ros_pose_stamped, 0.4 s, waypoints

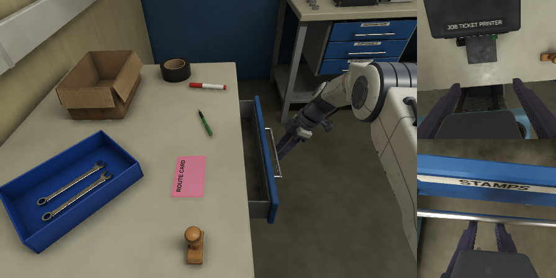R 316 -747 730, 40 0 -91, 0 -100 0, 27. L 591 -119 1162, 0 0 -100, 0 -100 0, 80. Camera 503 -180 1348, 6 -72 -70, -100 -4 -5
right_pose: {position: {x: 0.3165, y: -0.7471, z: 0.7297}, orientation: {x: -0.978, y: 0.000, z: -0.206, w: 0.001}}
right_gripper: {position: 0.0270}
left_pose: {position: {x: 0.5908, y: -0.1187, z: 1.1618}, orientation: {x: 1.000, y: 0.000, z: 0.000, w: 0.000}}
left_gripper: {position: 0.0800}

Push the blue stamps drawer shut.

right_pose: {position: {x: 0.3613, y: -0.7466, z: 0.7313}, orientation: {x: -0.975, y: 0.001, z: -0.221, w: -0.001}}
right_gripper: {position: 0.0269}
left_pose: {position: {x: 0.5908, y: -0.1187, z: 1.1617}, orientation: {x: 1.000, y: 0.000, z: 0.000, w: 0.000}}
